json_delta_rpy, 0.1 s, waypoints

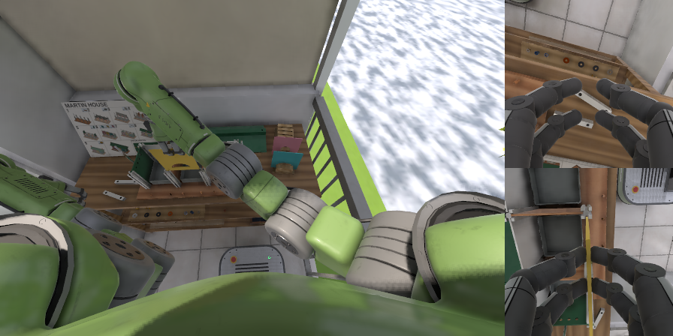R 479 248 328, -2 -1 -100, -100 0 2, 0, tips 18 -7 145, 18 7 146, -18 7 146, -18 -7 146. L 334 642 216, 0 0 -100, -24 97 0, 13, tips 19 14 146, 18 -15 146, -18 -14 146, -18 15 147. Base. Camera 100 1 824, 50 -3 -86, -5 -100 0

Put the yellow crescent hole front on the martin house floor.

{"right": {"position": {"x": 1.5, "y": 0.1, "z": -12.4}, "rotation": {"roll": 0.1, "pitch": 0.0, "yaw": 0.0}, "thumb": {"thumb_x": 0.0, "thumb_y": 20.4, "thumb_z": -12.4}, "index": {"index_x": 0.0, "index_y": -32.0, "index_z": -21.1}, "middle": {"middle_x": 0.0, "middle_y": -33.0, "middle_z": -22.0}, "ring": {"ring_x": 0.0, "ring_y": 32.8, "ring_z": -21.9}}, "left": {"position": {"x": -0.3, "y": 0.0, "z": 0.0}, "thumb": {"thumb_x": 0.0, "thumb_y": 0.1, "thumb_z": 0.1}, "index": {"index_x": 0.0, "index_y": 0.1, "index_z": 0.2}, "middle": {"middle_x": 0.0, "middle_y": -0.5, "middle_z": 0.3}, "ring": {"ring_x": 0.0, "ring_y": 0.1, "ring_z": -0.8}}, "base": {"forward": 0.5, "left": -0.3, "turn_left": 0.0}}
